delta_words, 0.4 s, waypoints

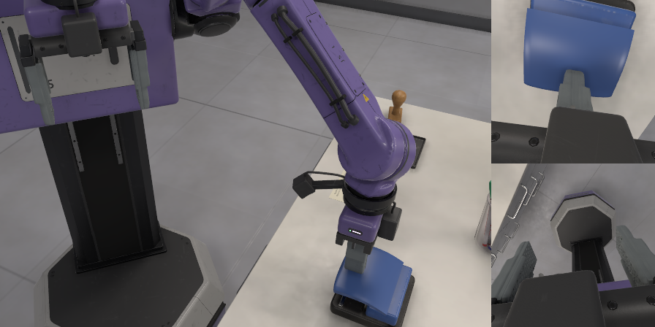R -169 307 501, 0 100 0, -95 0 -32, 94. L 166 588 509, 1 100 -1, -44 0 -90, 0. Camera 652, 0 62 79, 100 0 0

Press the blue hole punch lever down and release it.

R right 2 down 1 near 2 tipaway 0 L right 2 up 10 near 2 tipaway 1 tipleft 1
